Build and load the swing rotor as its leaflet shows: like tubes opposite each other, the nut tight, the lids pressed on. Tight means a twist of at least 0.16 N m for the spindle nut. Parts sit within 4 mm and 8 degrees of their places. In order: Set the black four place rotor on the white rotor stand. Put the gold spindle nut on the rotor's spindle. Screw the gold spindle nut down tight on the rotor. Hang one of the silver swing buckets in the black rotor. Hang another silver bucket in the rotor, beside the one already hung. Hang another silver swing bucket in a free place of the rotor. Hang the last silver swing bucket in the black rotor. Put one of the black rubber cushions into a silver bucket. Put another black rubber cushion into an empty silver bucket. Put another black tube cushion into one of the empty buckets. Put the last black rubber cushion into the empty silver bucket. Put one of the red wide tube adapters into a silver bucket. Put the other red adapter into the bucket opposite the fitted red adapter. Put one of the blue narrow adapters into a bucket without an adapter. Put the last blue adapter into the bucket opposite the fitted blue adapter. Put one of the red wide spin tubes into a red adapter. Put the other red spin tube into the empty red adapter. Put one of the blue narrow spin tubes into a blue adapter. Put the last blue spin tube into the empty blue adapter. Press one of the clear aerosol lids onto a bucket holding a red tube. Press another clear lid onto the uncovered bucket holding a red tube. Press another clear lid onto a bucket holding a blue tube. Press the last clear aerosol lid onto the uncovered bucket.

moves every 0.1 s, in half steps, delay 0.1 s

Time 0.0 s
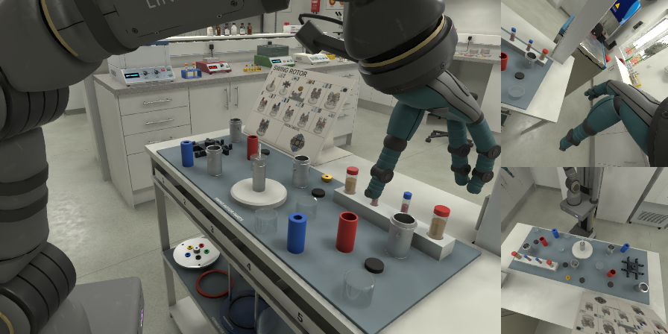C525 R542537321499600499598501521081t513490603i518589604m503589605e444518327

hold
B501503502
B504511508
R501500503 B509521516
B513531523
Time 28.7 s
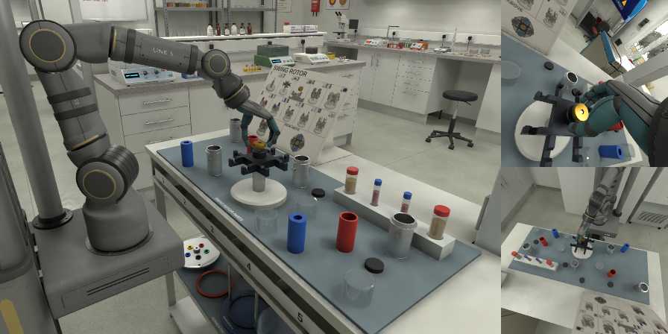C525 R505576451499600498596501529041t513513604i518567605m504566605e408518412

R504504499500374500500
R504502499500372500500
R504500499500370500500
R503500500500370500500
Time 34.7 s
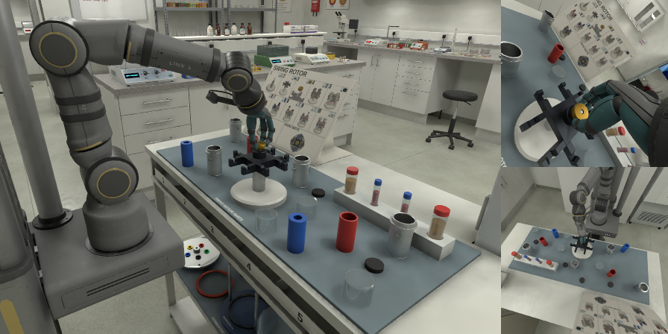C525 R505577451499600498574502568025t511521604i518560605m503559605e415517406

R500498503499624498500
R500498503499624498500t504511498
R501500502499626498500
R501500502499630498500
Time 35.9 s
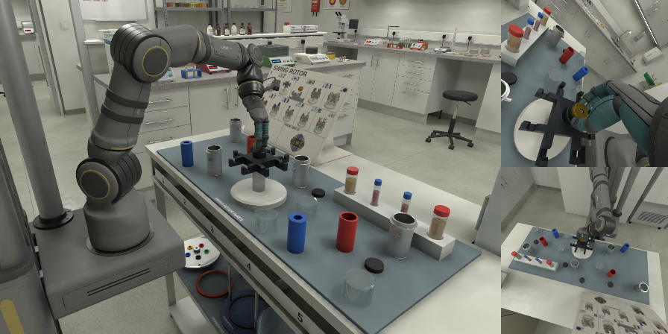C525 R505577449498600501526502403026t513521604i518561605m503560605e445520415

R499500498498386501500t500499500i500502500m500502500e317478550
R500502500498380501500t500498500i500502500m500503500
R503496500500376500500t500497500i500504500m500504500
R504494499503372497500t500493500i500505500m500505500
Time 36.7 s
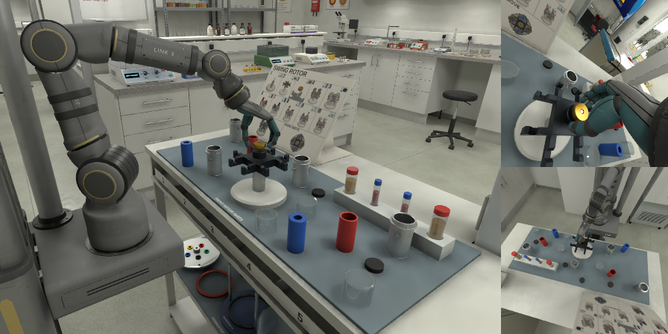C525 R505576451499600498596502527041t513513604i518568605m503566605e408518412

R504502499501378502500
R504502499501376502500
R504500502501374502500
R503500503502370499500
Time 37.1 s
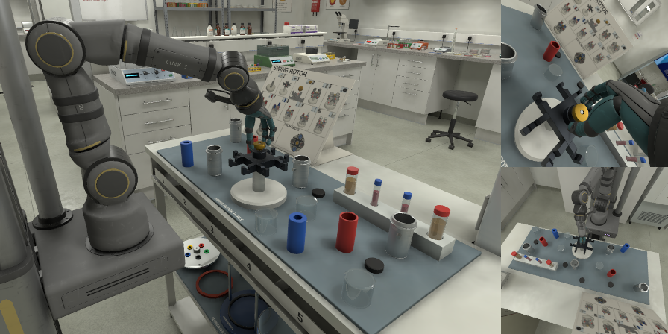C525 R505577451501600498548502588041t513513604i518567605m503566605e420517407

R503500503500370500500
R501502502501370502500t500505500i500496500m501496500
R501502502500370503500t500510500i500490500m501491500
R500502500500388503500t500508500
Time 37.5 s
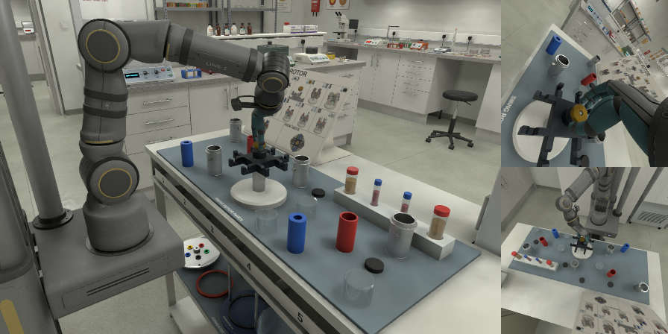C525 R504576451503600499468502595034t513516604i518563605m504563605e439518418

R500500500500430503500t500504499i500498499m500499500
Rt500507498i500498499m500501500
Rt500512497i500495498m500500499
hold
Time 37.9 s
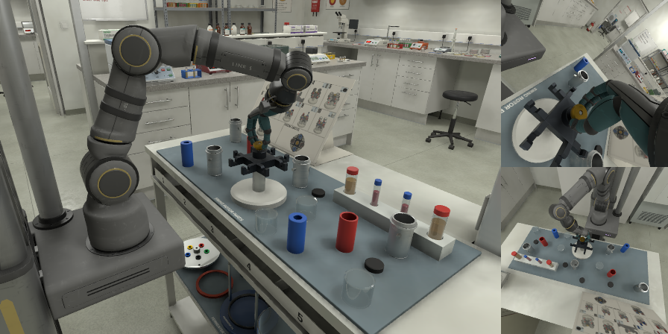C525 R504577451503600501441501581027t514520604i518558604m504560604e446520422

Rt500513497i499494499m500497499
R500500503498516501500
R500500503498558501500
R500500503498600501500i500494499
R500500503501622502500
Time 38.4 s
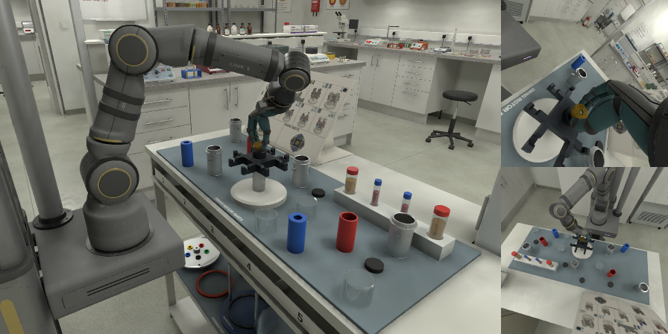C525 R504577451502600499460502592026t514520604i517558605m504559604e439518418

R500500503501628502500
R500500503500628500500
R500500503500628500500
R501500502500626500500
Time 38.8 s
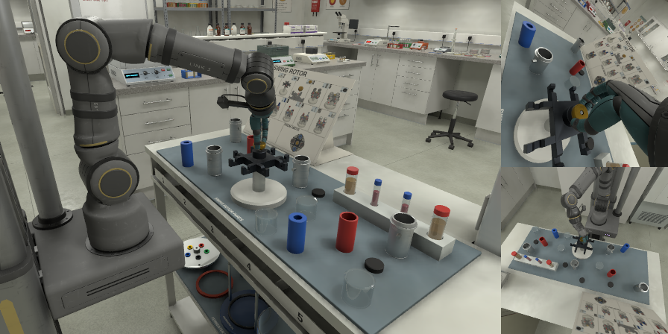C525 R505577451501600498540502592026t512520604i518558605m504559604e421517406

R501498502500624500500t503512498i499493499m500496500
R501498502499622498500e439508542
R501500502499622498500
R503502500499624498500
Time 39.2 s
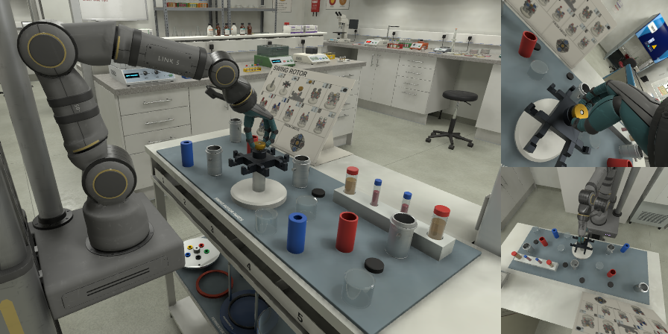C525 R505576451499600499594501535025t513522604i518559605m503560605e409518411

R503502500497628500500i500491497m500495498
R503502500497630500500
R502504499498630501500
R502502499498630501500
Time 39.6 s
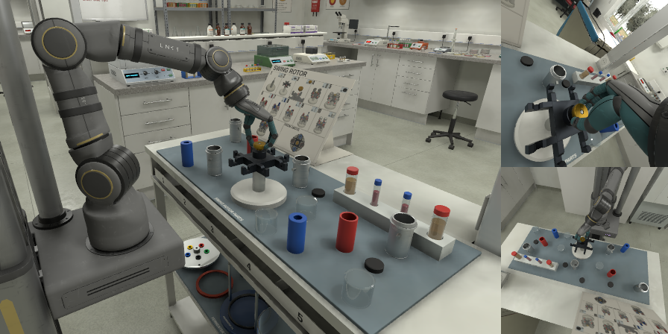C525 R506577450498600499590502456025t513522604i518559605m503560605e415517421

R502500499500630500500
R502498499499630498500
R502500499497608500500t501507498i499493499m500497499
R500502497497528500500t500502500i500498500m500499500
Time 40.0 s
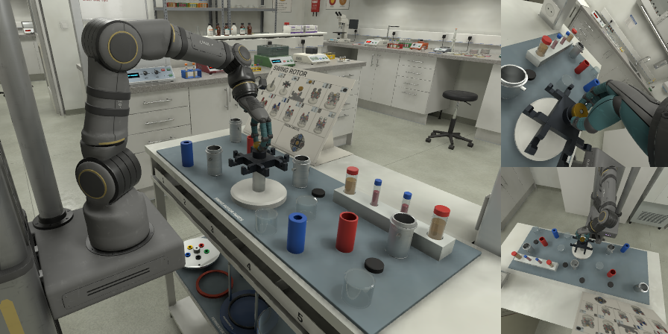C525 R505577449499600502529502404025t514522604i518560605m503560605e446520416

R499500498498444501500t500499500i500501500m500501500
R496500498500390503500i500502500m500502500
R497502500497374503500t499499500i500502500m500503500
R502500499497370500500t499498500i500502500m500503500
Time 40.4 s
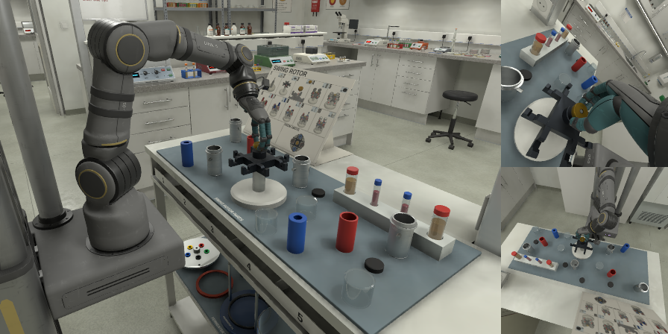C525 R505577450497600501558502419029t514520604i518562605m503561605e425517420

R503496500500370497500t499493500i500505500m500505500
R503494497502370499500t499493500i500506500
R503494497502372499500t499494500i500504500
R503496497502374499500i499500500
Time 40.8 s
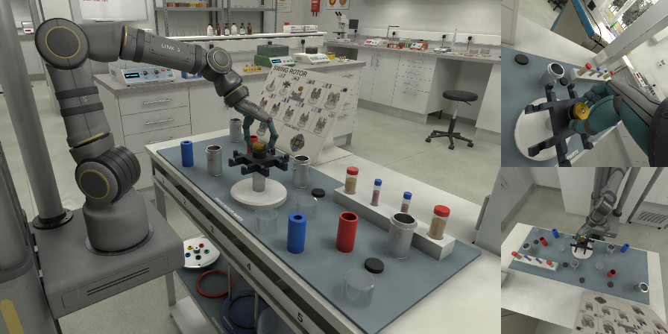C525 R505577451498600498599502489040t513515604i518568605m503566605e407519417

R504500499502376499500
R504502499500376500500
R504502499500376500500
R503500500501374502500
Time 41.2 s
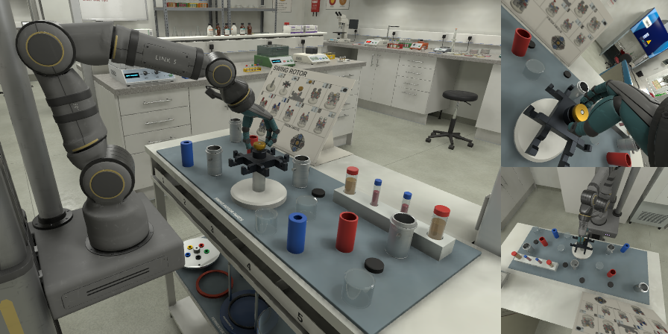C525 R505577451500600498577501564042t513513604i517567605m503566605e415517406

R503500500501372502500
R504500502501370502500
R504500502500370500500t500503500i500498500m501499500
R501500502501370502500t500508500i500492500m501493500
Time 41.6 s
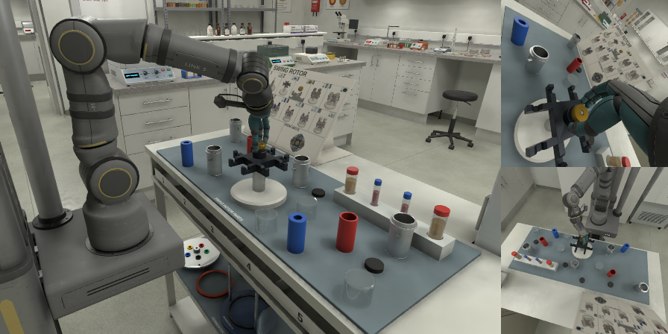C525 R504577451502600498506501600042t513513604i517567605m503566605e433517413

R500500500501380502500t500511500i500488500m500489500
R500500500500454503500t500502500i500497500m500497501
R500500500500542503500t500504499i500500499m500502500
R499500498500604503500t500509498i500498499m500503500
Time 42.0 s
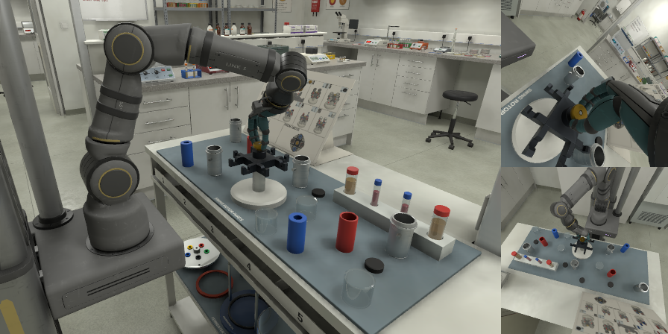C525 R504577451503600500456501590029t513517605i517559605m503559605e441518419

R499500498501624502500t501513497i500495499m500499499
R500500503500628500500
R500498503500628500500t502512497i500492499m500496499
R500498503500626500500
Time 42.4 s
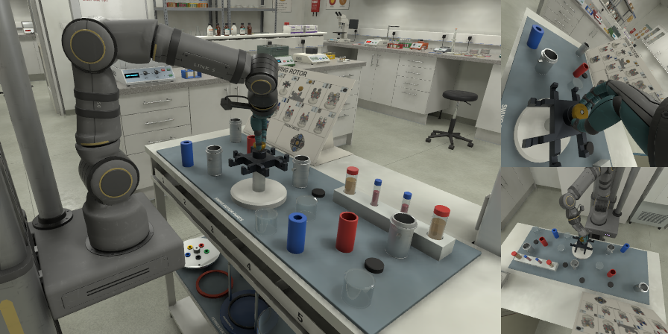C525 R505577451501600498532502595026t512521604i518559605m503560604e422516407

R501498502500624500500t503512497m500497499e419510498
R503498503499622498500i499491498m500496500
R503498503499624498500
R501498502499624498500t503511498
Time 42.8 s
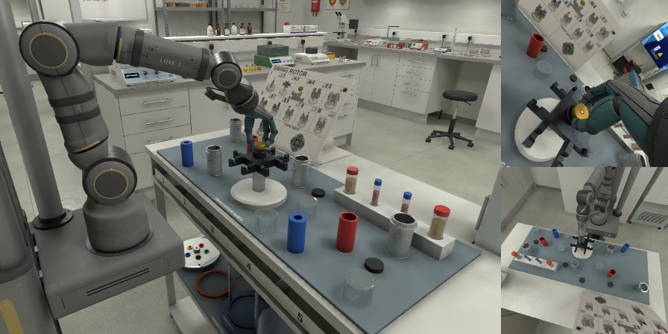C525 R505577451499600498590502543025t512522604i518559605m503560605e410518410

R503500500499628498500
R503500500499630498500
R503500500499630498500
R500500500500630500500
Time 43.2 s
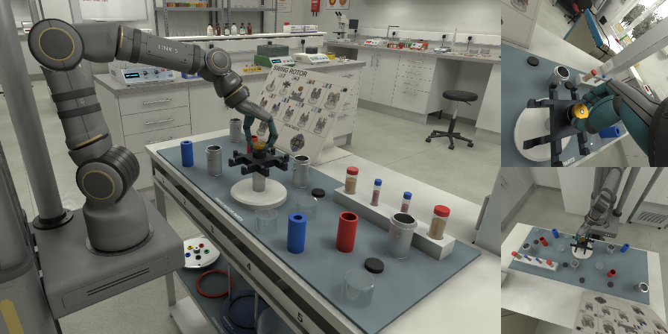C525 R506577450498600499593502464025t513522604i518560605m503559605e414518420

R500500500500630500500
R502498499500630500500
R502498499497628500500t501509498
R502500499497564500500t500504499i499495499m500499499
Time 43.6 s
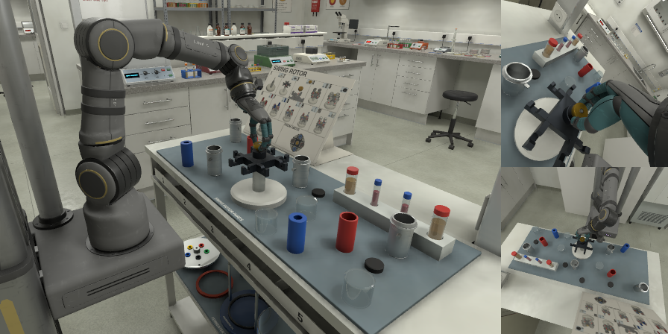C525 R505577450498600502536502407025t514522604i518560605m503559605e443519416

R500500500497474500500t499500500i500501500m500501500
R497500500500404500500t500499500i500502500
R497502500500378503500t500499500i500502500m500502500
R500502500498372501500t500498500i500502500m500503500
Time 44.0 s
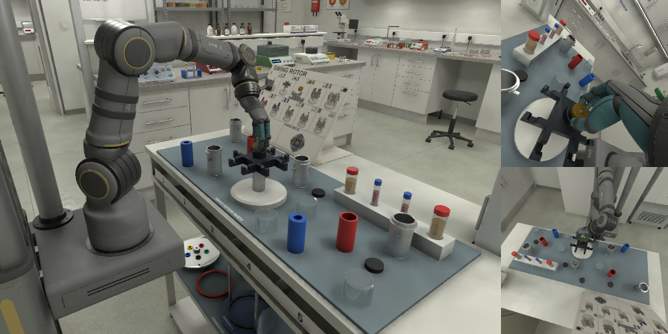C525 R505577450498600501552502414028t513521604i518562605m503561605e428517419

R503498500499370498500t500496500i500503500m500504500
R504494499500370497500t500493500i500506500m500505500
R503494497502370499500t500493500i500504500
R503496497502372499500i500501500
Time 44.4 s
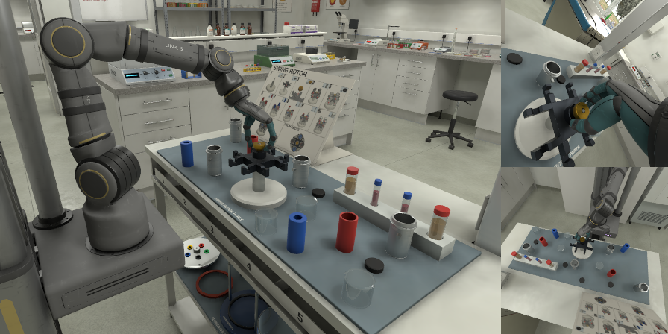C525 R505577451498600498598502481038t513516604i518567605m503565605e408519418

R503498497502374499500
R503498497502378499500
R504500499501378502500
R503502500501376502500
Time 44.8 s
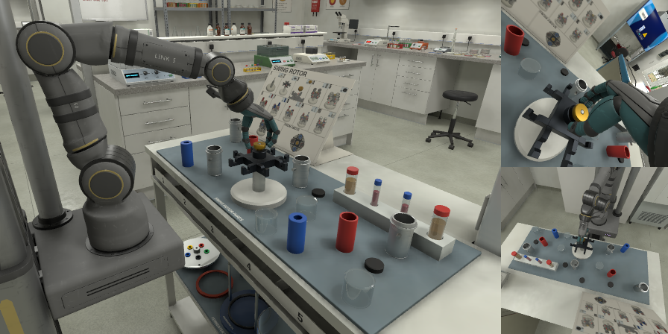C525 R505577451500600497582502557042t513512604i518567605m503567605e414517406

R504500502501374502500t499500500
R503500500503372500500
R503500500503370500500
R503500500501370502500t500506500i500494500m501494500
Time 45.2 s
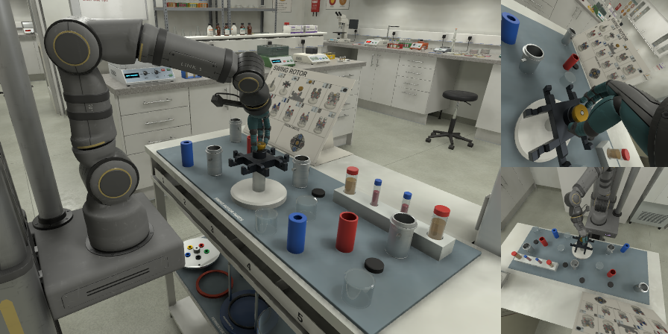C525 R504577451502600498515502599042t513512604i518567605m503567605e431517412

R503500500501370502500t500512500i500489500m501489500
R501500502500396503500t500502500i500499500m500499500
R501502502500440503500t501507499i500496499m500498499
Rt500511498i500495499m500499499
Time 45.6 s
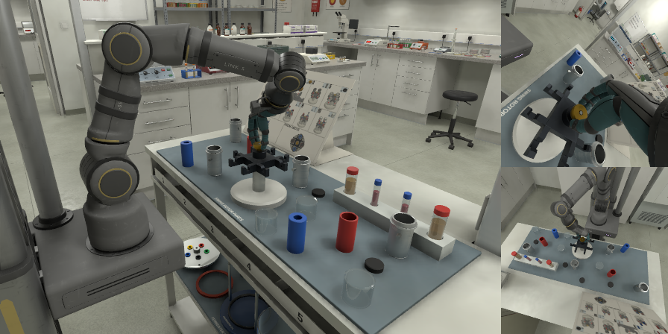C525 R504577451503600500444501583031t513517605i518561606m504561605e446520422

Rt501514497i499492498m500496499
hold
Rt501514496i500492498m500496499
R498498501500524500500t501513497
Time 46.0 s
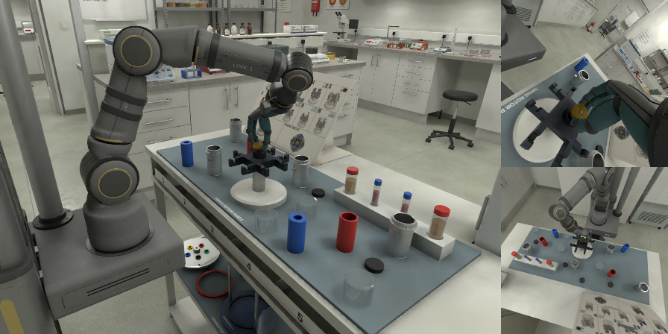C525 R504577451502600500441501581026t513520604i517559605m504558604e446521422

R498498501500568500500
R497498503500606500500
R498498501501624502500
R498500501501628502500t503514497
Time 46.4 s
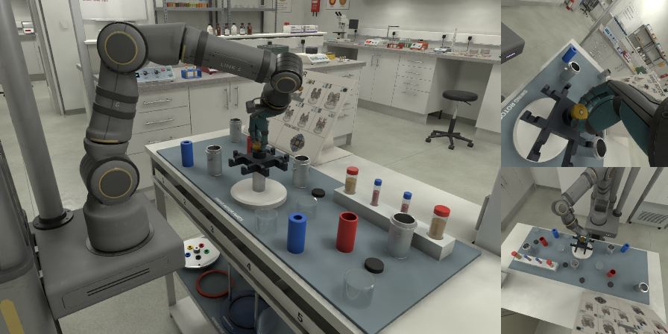C525 R504577451502600499482502598025t511520604i518558605m504558604e434517414

R498500501501630502500
R498500501500628500500
R500498503500626500500
R500498503502624499500
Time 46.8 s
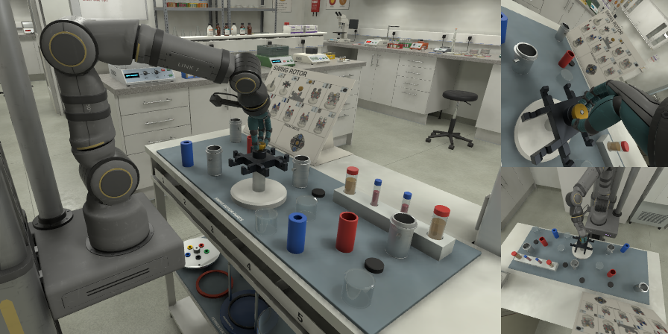C525 R505577451500600498560502580025t511521604i519559605m503559604e417517405

R501500502500624497500t505512497i499491498
R501500502499624498500e457506565
R501500502499626498500
R501500502499630498500
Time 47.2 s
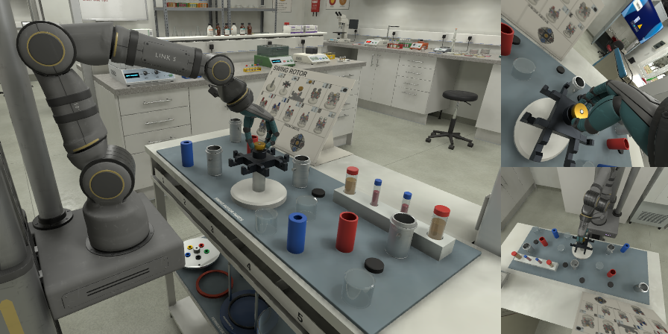C525 R506577450498600498599502513025t512521604i518559605m503559605e408518415

R501502502499630498500
R501502502499630498500
R501500502499630498500
R501498502500630497500
